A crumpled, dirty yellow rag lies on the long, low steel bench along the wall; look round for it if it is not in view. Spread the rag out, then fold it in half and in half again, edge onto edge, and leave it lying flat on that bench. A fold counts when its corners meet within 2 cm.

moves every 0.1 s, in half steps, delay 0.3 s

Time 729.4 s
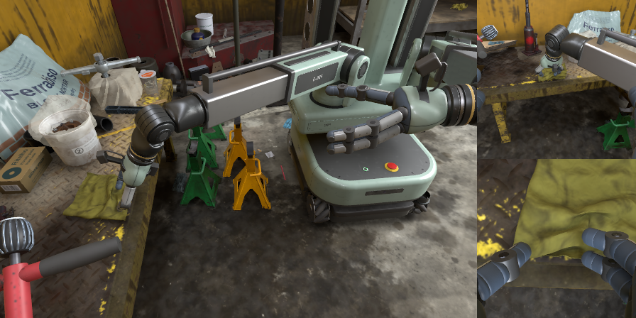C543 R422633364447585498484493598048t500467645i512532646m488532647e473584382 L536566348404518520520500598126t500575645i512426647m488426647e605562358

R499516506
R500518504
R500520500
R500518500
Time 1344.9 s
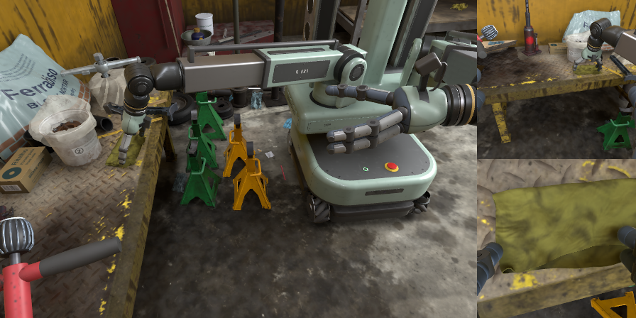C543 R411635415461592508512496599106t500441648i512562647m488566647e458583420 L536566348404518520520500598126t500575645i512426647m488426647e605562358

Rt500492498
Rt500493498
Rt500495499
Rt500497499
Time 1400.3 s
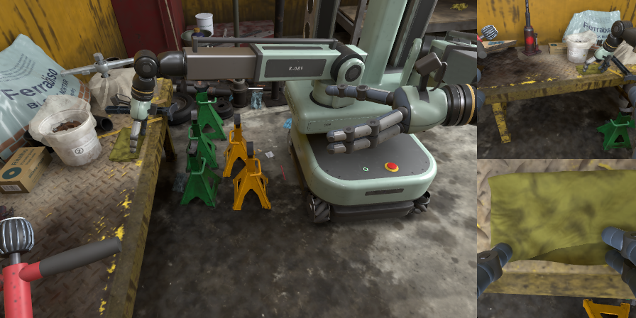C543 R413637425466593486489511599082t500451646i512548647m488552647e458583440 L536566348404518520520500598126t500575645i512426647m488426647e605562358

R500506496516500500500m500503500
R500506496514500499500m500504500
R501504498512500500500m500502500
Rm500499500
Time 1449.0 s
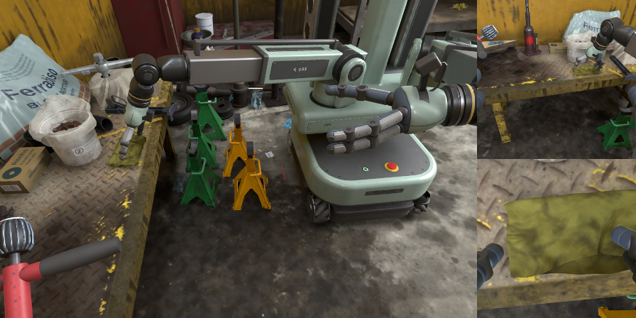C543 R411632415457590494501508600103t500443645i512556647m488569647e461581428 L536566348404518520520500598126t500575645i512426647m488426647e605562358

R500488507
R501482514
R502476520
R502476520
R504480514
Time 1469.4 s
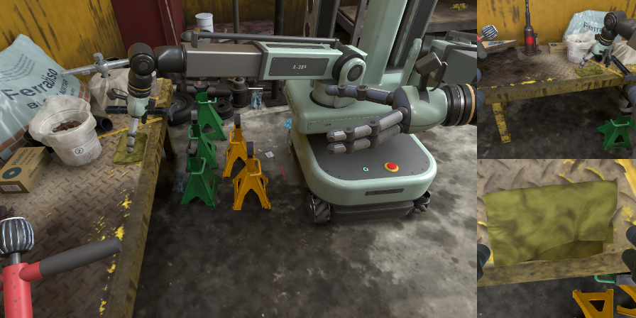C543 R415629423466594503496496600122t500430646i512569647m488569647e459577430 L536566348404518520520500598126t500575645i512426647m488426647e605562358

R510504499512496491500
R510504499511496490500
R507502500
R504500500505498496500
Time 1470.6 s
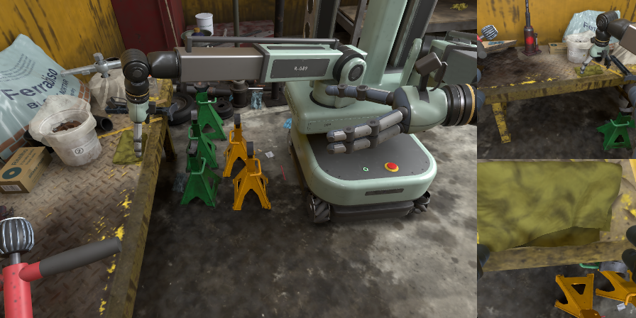C543 R418632423476596513490485598122t500430646i512569647m488569647e456577425 L536566348404518520520500598126t500575645i512426647m488426647e605562358

R499508497
R499508497
R499508497
R499506497
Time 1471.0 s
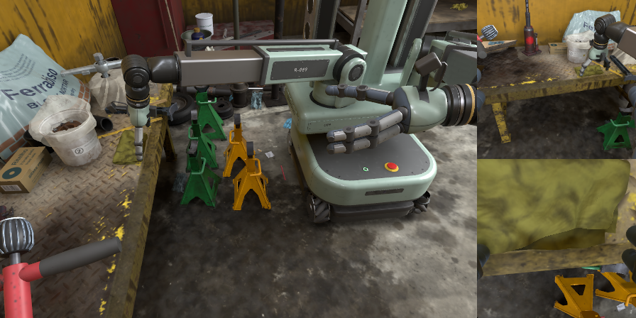C543 R418635423476596514490484598122t500430646i512569647m488569647e456580424 L536566348404518520520500598126t500575645i512426647m488426647e605562358

R500506500
hold
hold
R500496500
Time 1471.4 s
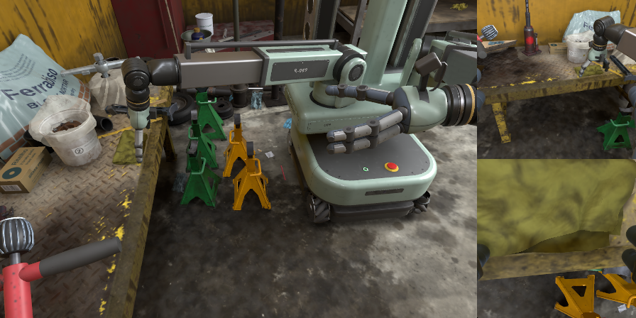C543 R418636423476596514490484598122t500430646i512569647m488569647e455581424 L536566348404518520520500598126t500575645i512426647m488426647e605562358

R500492500
R500484500
R502478501499500502500
R500470500497500501500
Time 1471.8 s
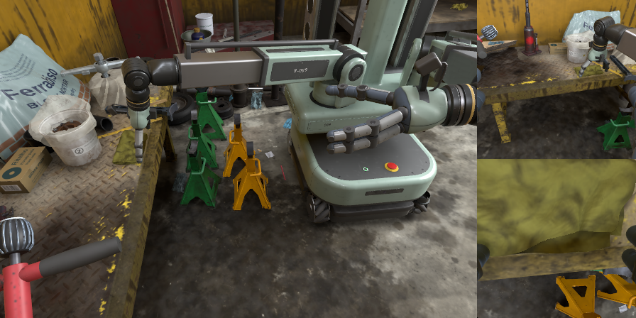C543 R418637423476596513490484598122t500430646i512569647m488569647e455582424 L536566348404518520520500598126t500575645i512426647m488426647e605562358

R497468501493500500500
R496474500
R497484501
hold
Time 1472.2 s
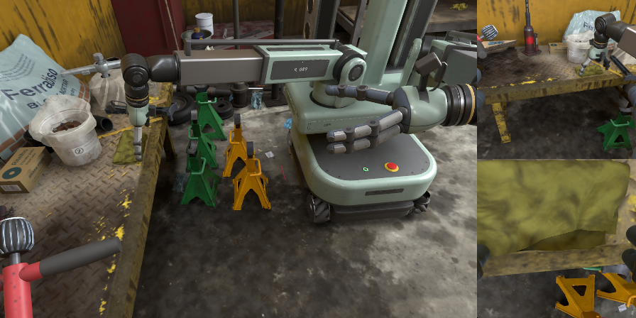C543 R418633423476596512490485598122t500430646i512569647m488569647e455579424 L536566348404518520520500598126t500575645i512426647m488426647e605562358

hold
hold
R495496488496500502500
R488496472493498508500
R479494448486498513500
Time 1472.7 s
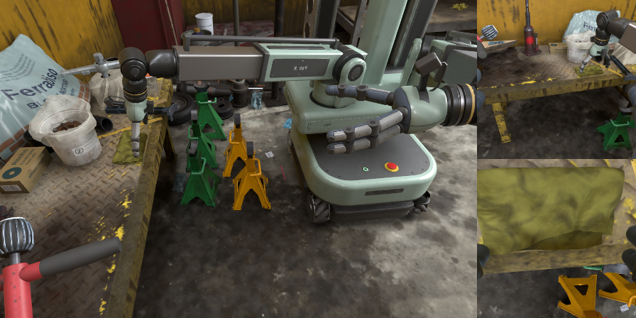C543 R417631423476597510490487599122t500430646i512569647m488569647e455577425 L536566348404518520520500598126t500575645i512426647m488426647e605562358

R472494433481496517500
R470494432477496519500
R474496438473496522500
R481498454473496522500
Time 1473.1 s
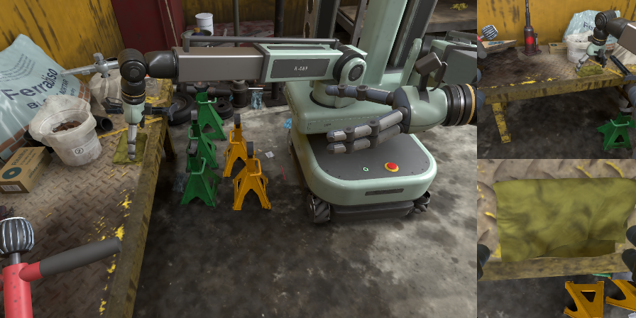C543 R415631417472596505490491599122t500430646i512569647m488569647e455577424 L536566348404518520520500598126t500575645i512426647m488426647e605562358

R489498468476496521500
R494504483482496515500
R498510492488498512500
R499518497
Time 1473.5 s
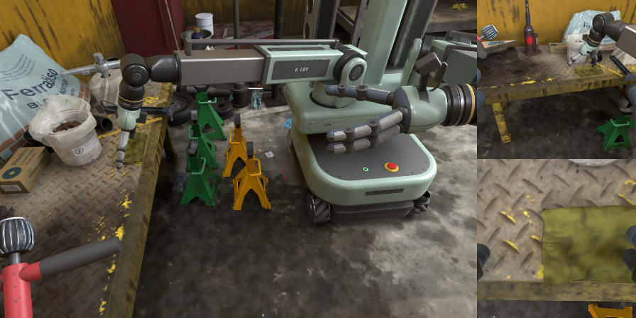C543 R410631407461592491488504599122t500430646i512569647m488569647e456578422 L536566348404518520520500598126t500575645i512426647m488426647e605562358

R500522500
R502520501
R502516501
R502510501
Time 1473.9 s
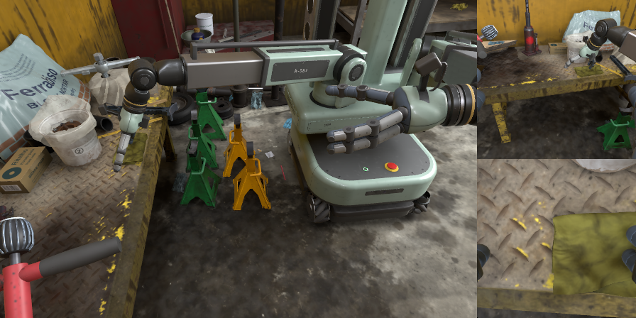C543 R409633405456588485486510599122t500430646i512569647m488569647e459582424 L536566348404518520520500598126t500575645i512426647m488426647e605562358

R500508500
R497504498
R495502497
R492500493
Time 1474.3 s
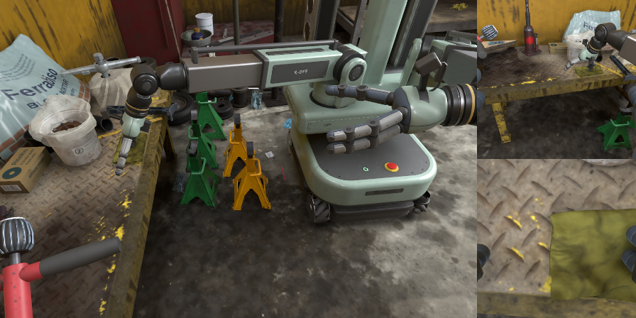C543 R409636406455588485486510599122t500430646i512569647m488569647e459585424 L536566348404518520520500598126t500575645i512426647m488426647e605562358

R491500495
R490500494
R490500494m500499500
R490500494
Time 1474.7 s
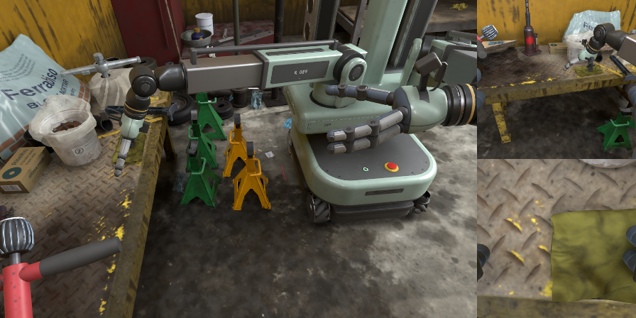C543 R408636405455588485486510599123t500430646i512569647m488570646e459585424 L536566348404518520520500598126t500575645i512426647m488426647e605562358

R490498494
R493496496m500498501
R497492498
R500484500
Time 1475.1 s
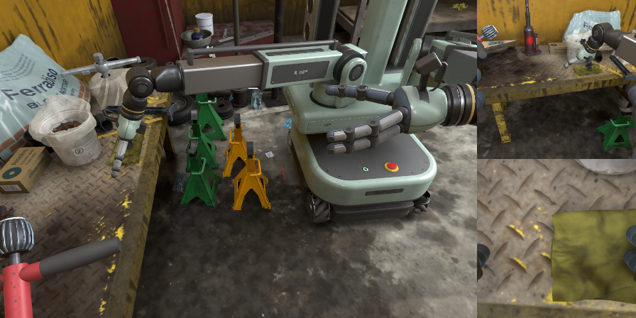C543 R406636404455588485486510599123t500430646i512569647m488570646e457586423 L536566348404518520520500598126t500575645i512426647m488426647e605562358

R502478501m500498501
R504470505m500499500
R508464510m500501500
R508468521501504498500
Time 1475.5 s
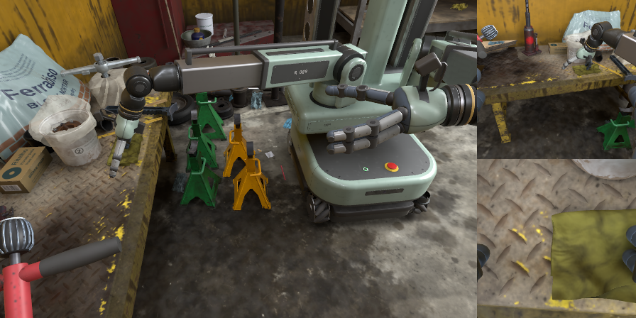C543 R406635404455588485486510599122t500430646i512569647m488569647e456585422 L536566348404518520520500598126t500575645i512426647m488426647e605562358

R508476535501508498500
R505484542502512497500
R505484547502512497500
R505486547502512497500
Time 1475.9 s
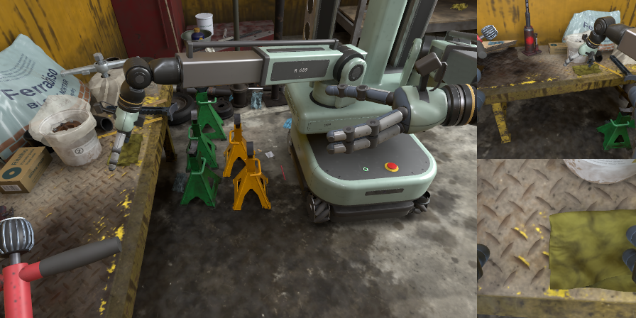C543 R407630406456588486487510599123t500430646i512569647m488569647e457581424 L536566348404518520520500598126t500575645i512426647m488426647e605562358

R505486547502512497500
R505486547504514498500
R504488544504514498500
R504490533
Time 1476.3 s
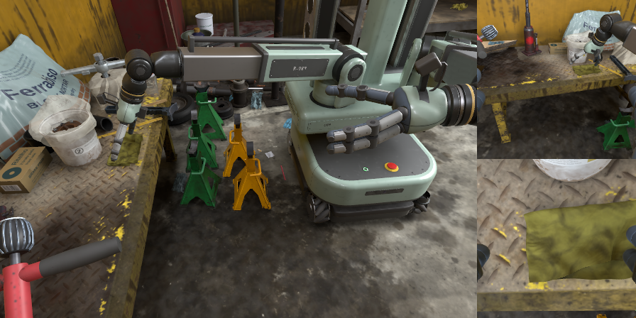C543 R407628414457589489494509599123t500430646i512569647m488570647e457579428 L536566348404518520520500598126t500575645i512426647m488426647e605562358

hold
hold
hold
hold
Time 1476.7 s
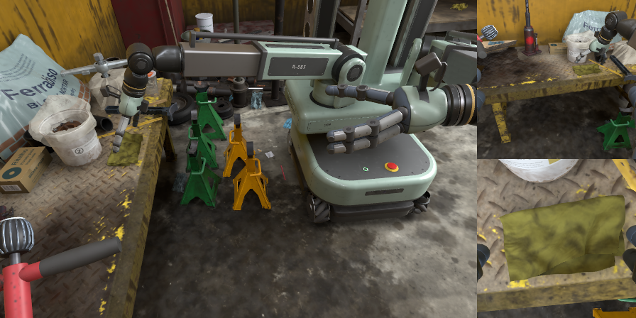C543 R408627420457590494501508600123t500430646i512569647m488570647e457577432 L536566348404518520520500598126t500575645i512426647m488426647e605562358

Rt500503500i500495500m500506499
Rt500511503i500493501m500512496
Rt500524505i500493500m500512495
Rt500523504i500493500m500512494
Rt500518502i500494500
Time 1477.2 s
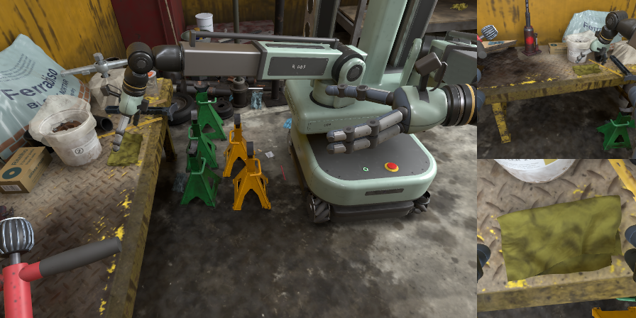C543 R408627421457590494502507600121t500431646i512566647m488573646e457577433 L536566348404518520520500598126t500575645i512426647m488426647e605562358

Rt500511500i500494499
Rt500508499m500503499
Rt500507499i500497500
Rt500507498i500499500
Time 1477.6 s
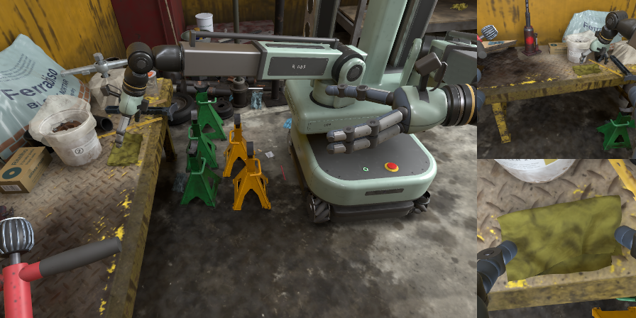C543 R408627421457590494502507600099t500456650i512558647m488586641e457577433 L536566348404518520520500598126t500575645i512426647m488426647e605562358

Rt500507498
Rt500506498
Rt500506497
Rt500506497
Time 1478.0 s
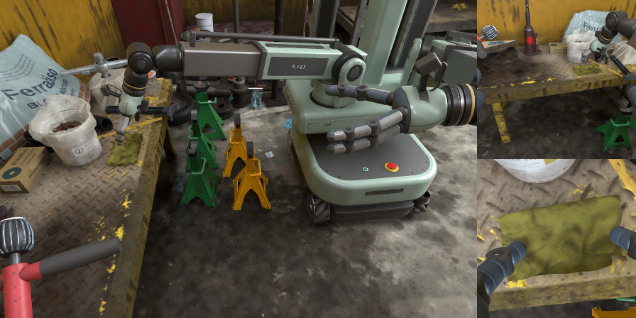C543 R408627421457590494502507600090t500465649i512555647m488588640e457577433 L536566348404518520520500598126t500575645i512426647m488426647e605562358

Rt500505497
R503500502501500494500
R508508507502498485500
R512514512503498474500
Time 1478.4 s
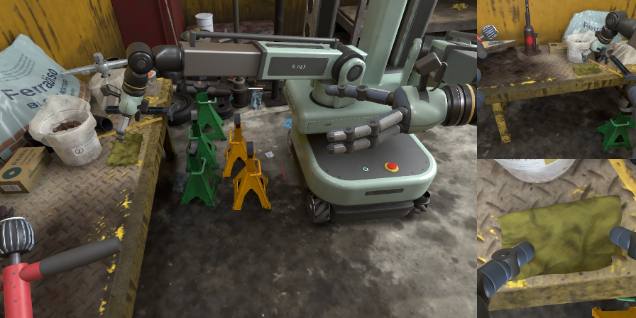C543 R408627421457590494502507600082t500472645i512554647m488588640e457577433 L536566348404518520520500598126t500575645i512426647m488426647e605562358

R515520514502498469500t500500501
R515520514504498465500t500499501
R515520514504498465500
R514520515504498465500
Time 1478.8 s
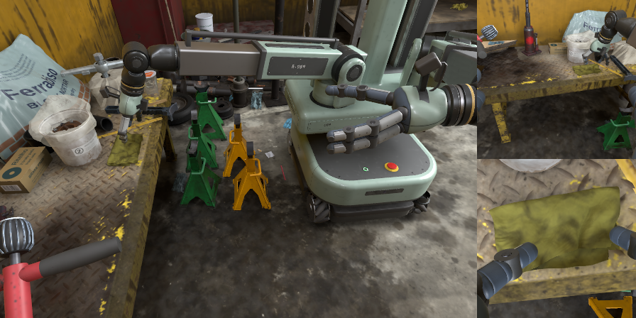C543 R409629422466594495502506600080t500474644i512554647m488588640e455576433 L536566348404518520520500598126t500575645i512426647m488426647e605562358

R514522515504498465500
R512518512504498473500
R508508507503498483500
hold
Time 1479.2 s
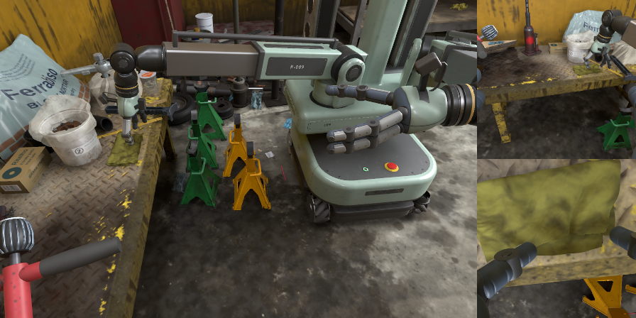C543 R412633425485599497501504600081t500474645i512554647m488588640e446577434 L536566348404518520520500598126t500575645i512426647m488426647e605562358

hold
hold
R502504501
R502512501
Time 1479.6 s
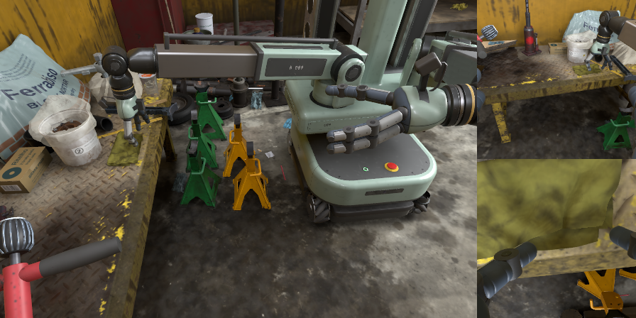C543 R413635426495600498501502600081t500474645i512554647m488588640e440578434 L536566348404518520520500598126t500575645i512426647m488426647e605562358

R502514501
R502514501498500499500
R502510501
R500510500
R500508500
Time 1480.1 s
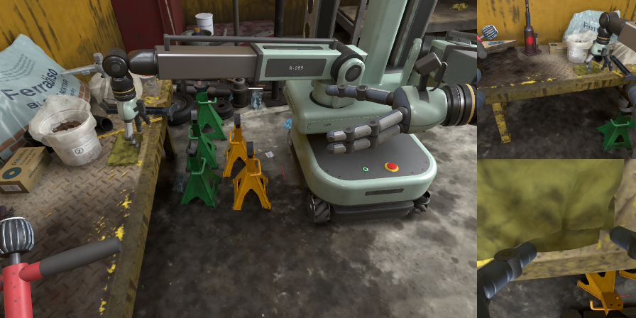C543 R414637426495600498501502600081t500474645i512554647m488588640e440580434 L536566348404518520520500598126t500575645i512426647m488426647e605562358

R500506500
hold
hold
Ri500491500
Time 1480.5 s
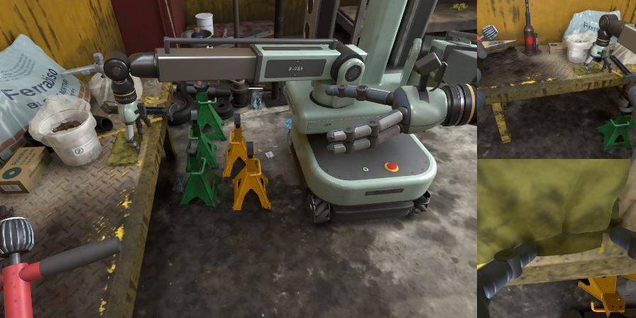C543 R414639426496600497501503600081t500474645i512555646m488588640e440581434 L536566348404518520520500598126t500575645i512426647m488426647e605562358

hold
hold
hold
hold
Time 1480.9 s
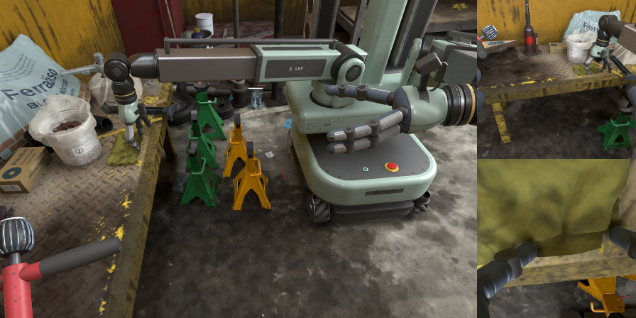C543 R414639426496600498501502600080t500474645i512552646m488588640e440582434 L536566348404518520520500598126t500575645i512426647m488426647e605562358

hold
hold
Ri500498501
Rt500499500
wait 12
R501502498502500501500
R501500498504500500500
R501500498506500501500
R501498498508500502500
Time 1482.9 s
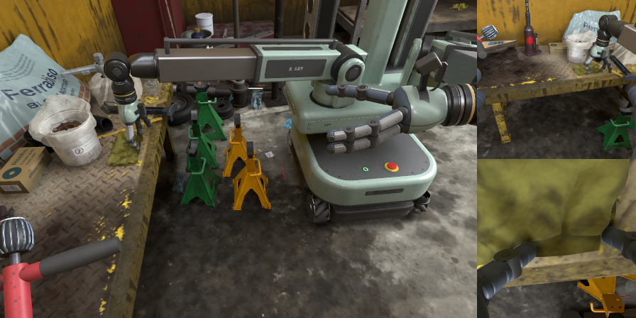C543 R413639426495600498501502600078t500473645i512548646m488588640e440582434 L536566348404518520520500598126t500575645i512426647m488426647e605562358

R501496498508500502500
R501494498509500501500
R501486498503500499500
R502478501497500501500
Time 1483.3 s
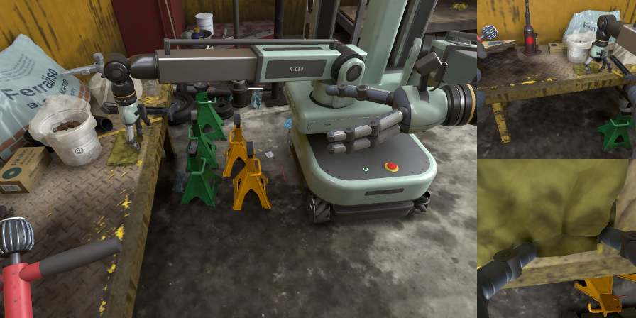C543 R413639426495600502501498600077t500473645i512546647m488588640e441582433 L536566348404518520520500598126t500575645i512426647m488426647e605562358

R502470501493500505500
R503466502492500509500
R503474499495500509500
R503484499
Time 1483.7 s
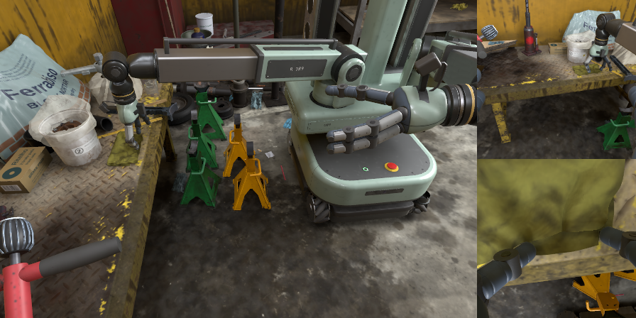C543 R414637426494600503501497600077t500473645i512546647m488588640e441580431 L536566348404518520520500598126t500575645i512426647m488426647e605562358

hold
hold
hold
R498494499499500506500t500471501i500509500m500467507
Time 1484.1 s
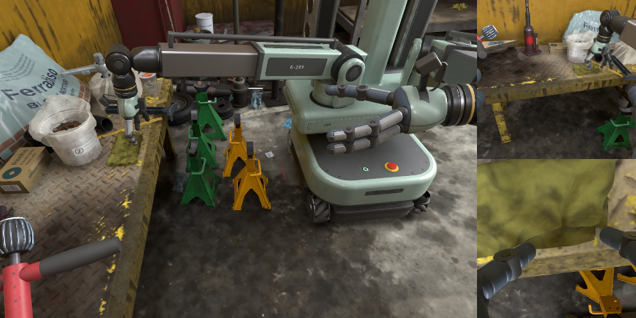C543 R414634426490600500501500600077t500473645i512546647m488588640e443577433 L536566348404518520520500598126t500575645i512426647m488426647e605562358

R496490495497500512500t500459500i500521500m500483506
R494486494497502517500t500466500i500522500m500487504
R495486493497502517500t500482499
R494486494497502517500t500492499i500506499
R494486494497500517500
